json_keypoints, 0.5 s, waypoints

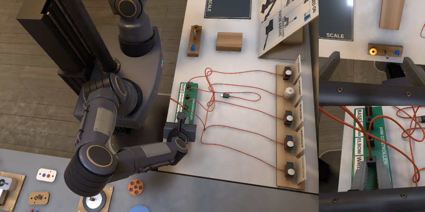R 302 -179 56, -1 75 -67, 100 1 0, 15. L 378 305 281, 0 0 -100, 0 -100 0, 110. Base. Camera 421 -554 1009, -21 40 -89, 97 17 -15
{"right": {"points": [303.5, -268.5, 136.1, 285.2, -179.1, 56.2, 319.8, -178.8, 56.1]}, "left": {"points": [378.7, 304.5, 401.3, 378.4, 239.6, 281.3, 378.4, 369.6, 281.4]}, "base": [0.0, 0.0, 0.000]}

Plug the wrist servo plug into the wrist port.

{"right": {"points": [303.1, -268.1, 127.4, 292.2, -179.3, 46.8, 312.2, -179.2, 46.7]}, "left": {"points": [378.5, 304.4, 401.6, 378.4, 239.5, 281.5, 378.4, 369.5, 281.6]}, "base": [0.1, 0.0, 0.000]}
